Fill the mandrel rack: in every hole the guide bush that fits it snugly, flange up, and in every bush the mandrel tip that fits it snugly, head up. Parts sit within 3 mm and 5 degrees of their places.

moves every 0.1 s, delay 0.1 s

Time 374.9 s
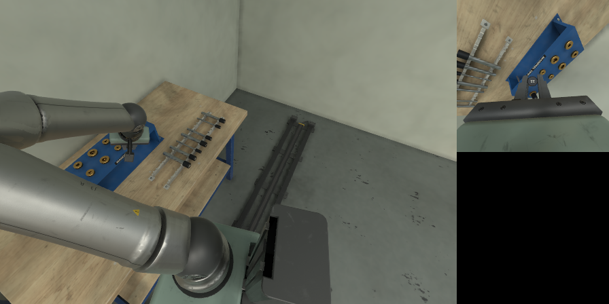C553 R411646363457587525412465468018e422540278

R476485494485512497500
R476487494485512497500
R475489493485511497500
R475490493485511497500
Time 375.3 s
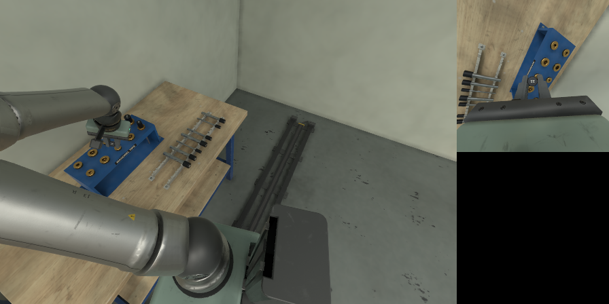C553 R399640360466594510406466495018e420542274

R476491493485511497500e486515503
R476492493485511497500e486515506
R475492494486511497500e489513509
R475493494486511497500e491511512
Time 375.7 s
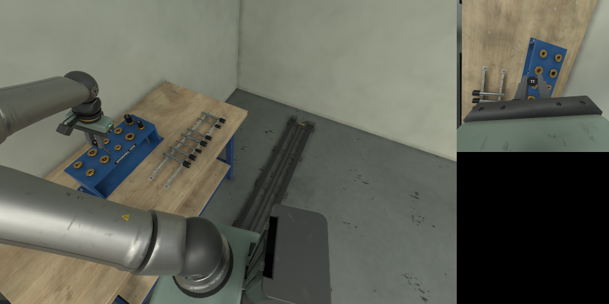C553 R388636357472596493405473518018e414548276

R475495493485512497500
R475496494485512496500
R475496494485511497500
R475497493486511497500
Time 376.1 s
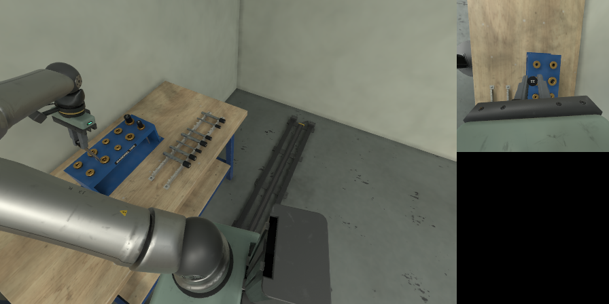C553 R377634354475594477409485539018e410553282

R476497493486511497500
R479500495488509498500
R485503497492506499500
R492508498496503499500
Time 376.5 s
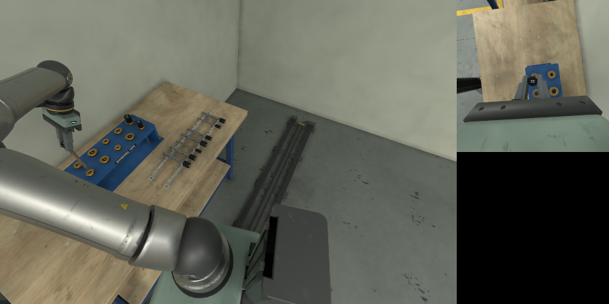C553 R367633351474589463416498553018e407558288

R498511499
R500508500
hold
R500500500
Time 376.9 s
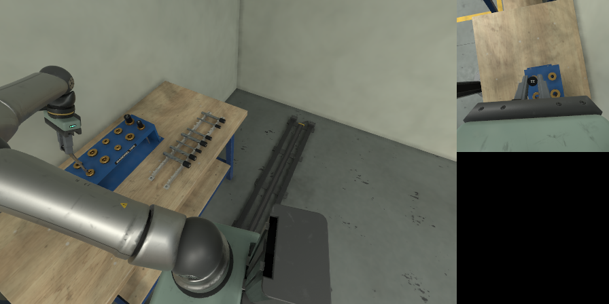C553 R366637351475589461416500555018e406561290

hold
hold
R500500499502500499500
R499500499504500497500
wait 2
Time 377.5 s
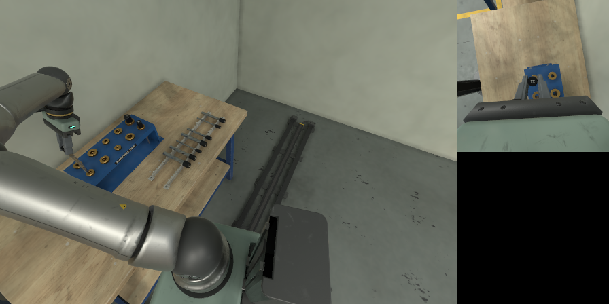C553 R366637351476590464416500555018e405561288

R501499501
R500499500501500500500
hold
hold
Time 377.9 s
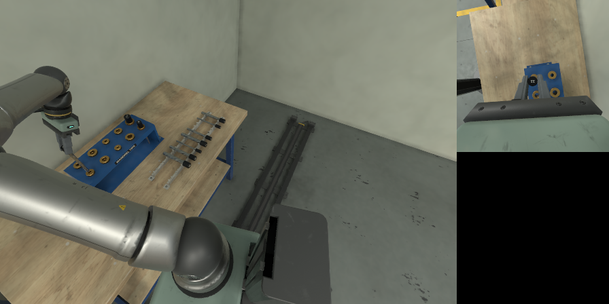C553 R366637351477591465416500555018e405561288

R501504500
R501508499
R501509499
R501509500
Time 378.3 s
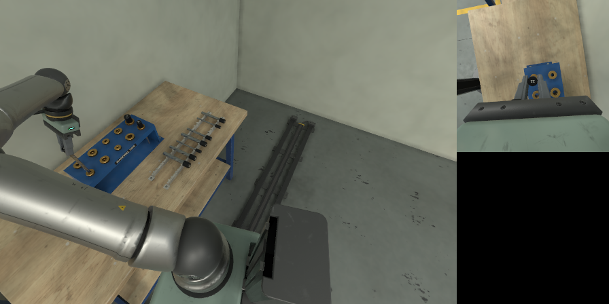C553 R366639351477591465416500555018e405561288

R500514500
R500522500
R500531500e490517503
R500538500
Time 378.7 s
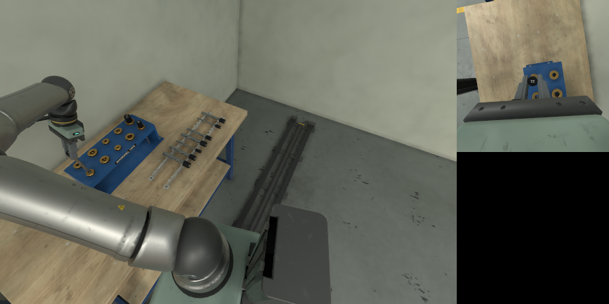C553 R366645351477591466416500555018e403564288

R500541500
R500539499
R500531499
R500522499
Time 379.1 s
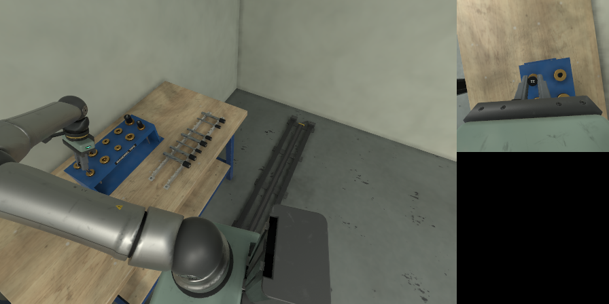C553 R366663351477591466416500555018e399573290

R500512499
R500506499
R500502499
hold
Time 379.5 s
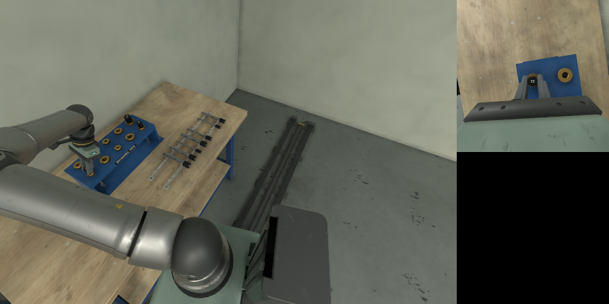C553 R366669351477591466416499555018e398576292

hold
R500502499500500499510
hold
hold
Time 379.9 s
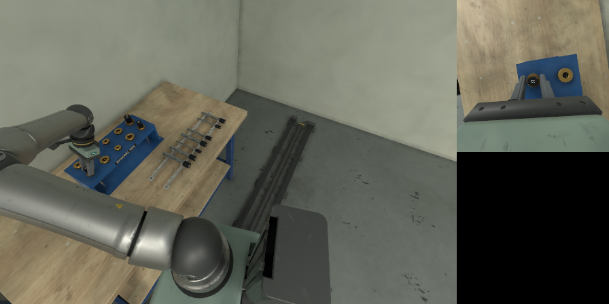C553 R366670351477591465416500555028e398577292

R500499500
R500495500
R500487500
R501480500500500500507
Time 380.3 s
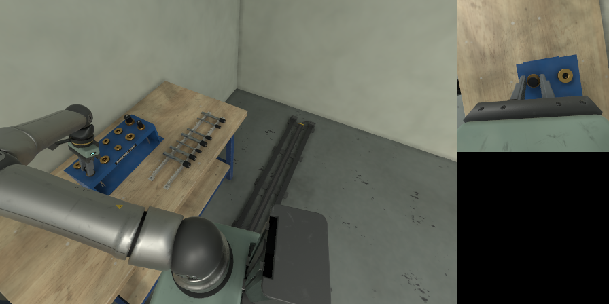C553 R366669351477591465416500555028e398576291

R503477501501499500500e504489494
R508481503504496501500
R516487506508493502500
R523494508511491503500
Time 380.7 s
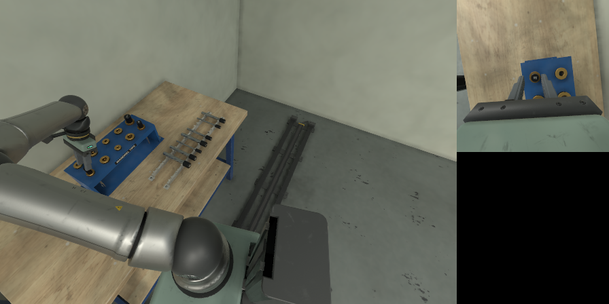C553 R369660352478592469414497551035e399571289

R526499509514489504500
R527503510515489503500
R527506510514489503500
R527509510514488503500e502495492
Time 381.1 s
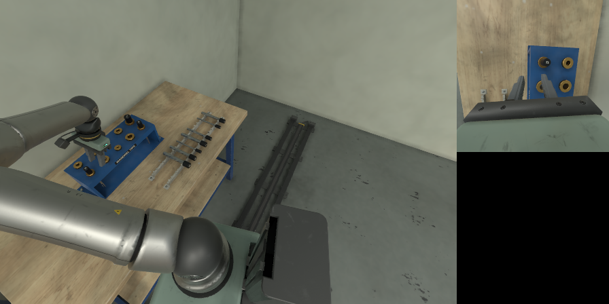C553 R380660356476596484408483535035e402565284

R528510510515488503500e502496493
R527511510515489503500e503495497
R527512510514489503500e503495500
R527512510514488503500e502496503
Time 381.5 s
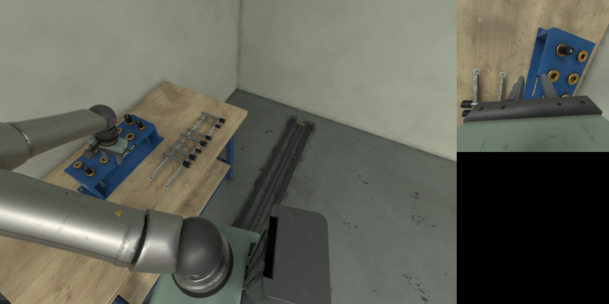C553 R392664360472596501405472513035e403563282

R527511509515488504500e502498505
R527511510515488504500
R527511510515488503500
R527511510515489503500
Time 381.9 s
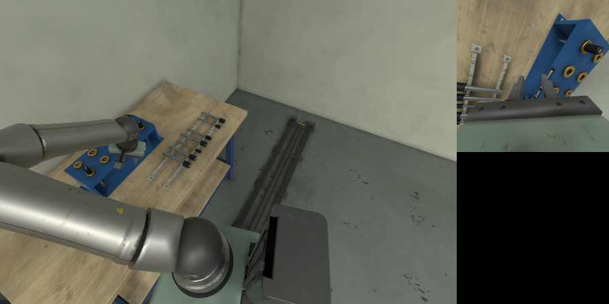C553 R404669365465592516406467489035e404562284

R526511509515489503500e494515514
R526511509514488504500e491522518
R526511509514488504500
R527510509515488503500
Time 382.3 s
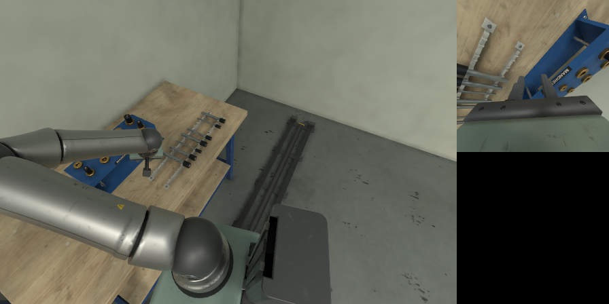C553 R416674369456585529412466466035e402568291

R526510509515488503500
R526511508514488504500
R526511508514488504500
R526510508515488504500
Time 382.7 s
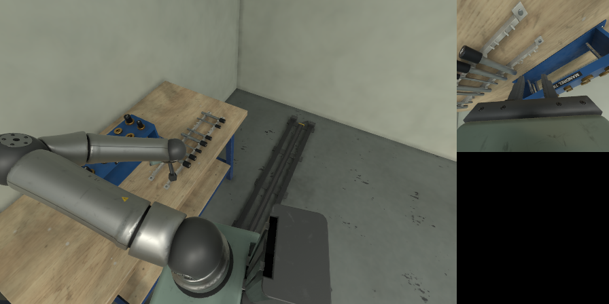C553 R427679373446575538422472444035e400580304

R526510508515488504500e508540541
R526510508514489504500
R526510507514489504500
R526510507514488504500e530525547
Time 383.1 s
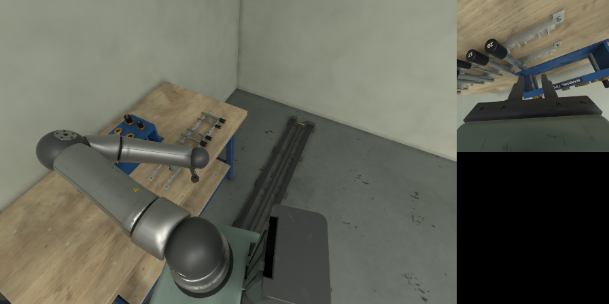C553 R439683376435562543435482426035e404597322

R526510507514488503500e539513549
R524509507513489503500e541510544
R519509505511491503500e535511534
R513511503507494502500e526510523
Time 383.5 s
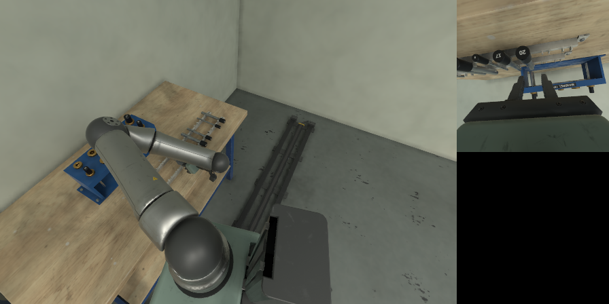C553 R449687379425550543449496414035e418606342

R506513501503497501500
R501511500
hold
R500501500
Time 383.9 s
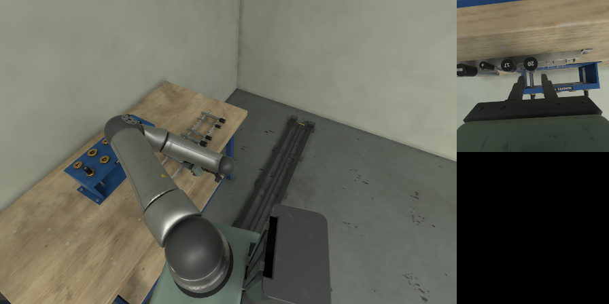C553 R452692380422547542452499412035e426610348

hold
hold
R498508502
R496516503500501500500
R497518502
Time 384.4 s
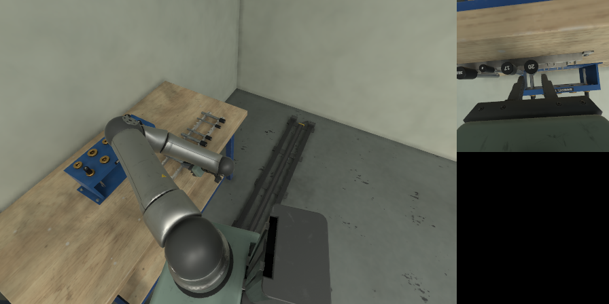C553 R451694380422547542452499412035e426611348

R499515501
R500510500
R500506500
hold
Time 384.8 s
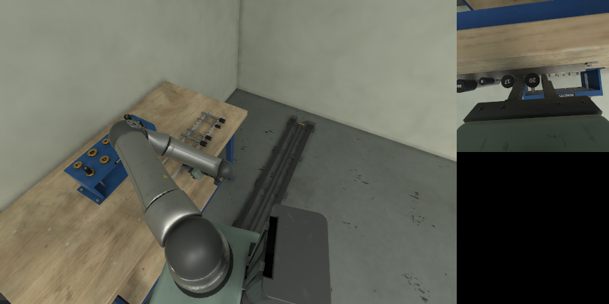C553 R451700380422547542452499412035e426615349

hold
R501500500500500500465
hold
R500500500
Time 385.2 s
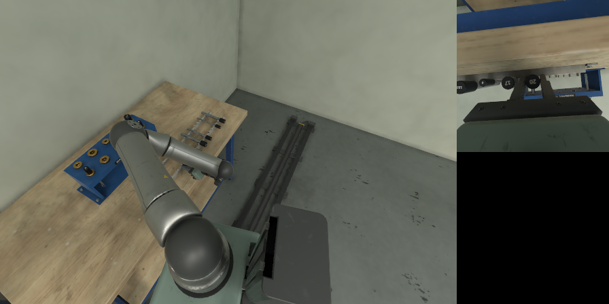C553 R451700381422547542452499412027e427616349

hold
R500499500500500499500
R500497500499500497500
R499493500497500494500
R498488501494500490500
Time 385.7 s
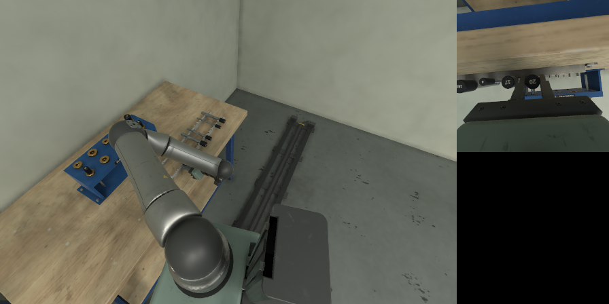C553 R451700381423549542452500412027e426615348

R497484502492500486500
R496482502492500484500
R496481502491500484500
R494481503491500485500
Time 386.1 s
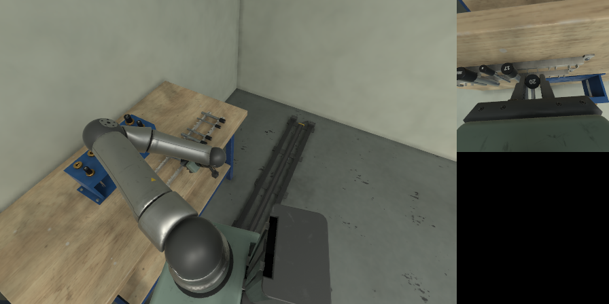C553 R450694381436568535452500412027e415604338

R493482504492500485500
R491483505492500485500
R490482506491499485500
R489478506491499484500e486490472
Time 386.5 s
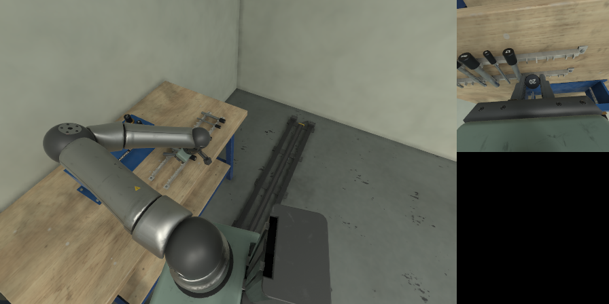C553 R447687383456586524451500413027e406595324

R488472506491501484500e486492471
R487465507492503486500e490489475
R486460507491506489500e495487482
R485463506491511494500e499488490
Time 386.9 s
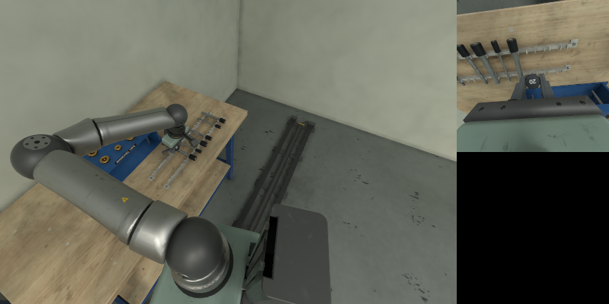C553 R442675385479597511450499413027e400591312

R483470504493516498500
R484474504493518500500
R484475504493518501500
R485476504493518501500
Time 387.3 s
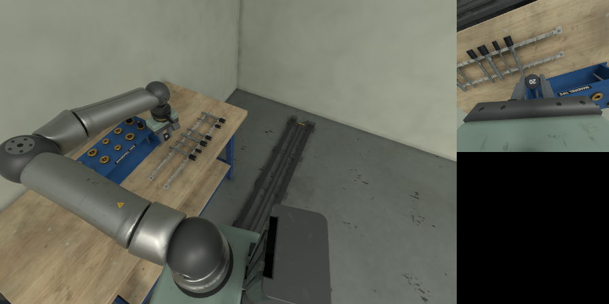C553 R435661387487599502432493427027e400586308

R484475503493518500500
R484475503493518500500e502496502
R484475504493518500500
R484476504493518500500
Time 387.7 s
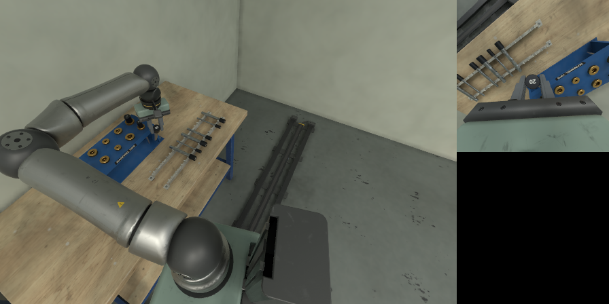C553 R428651389487599495415486449027e401583309

R485477504493517500500
R484480504494517500500
R484483504494518500500
R484487503493518500500
